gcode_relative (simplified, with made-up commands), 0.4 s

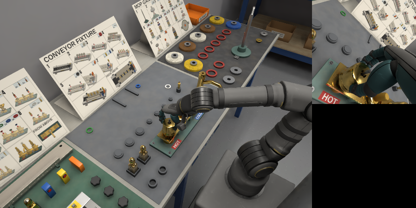R 369 73 109, 0 0 -100, 99 -13 0, 41, tips 13 12 104, 20 65 105, 5 65 105. Base. Camera 85 541 779, 41 -56 -72, -81 -59 -1

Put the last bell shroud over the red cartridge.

G91 G1 X-0.5 Y-0.4 Z-2.0 A0.0 B0.0 C0.0 S26.1
M100 (thumb) 1.7 -0.4 0.0
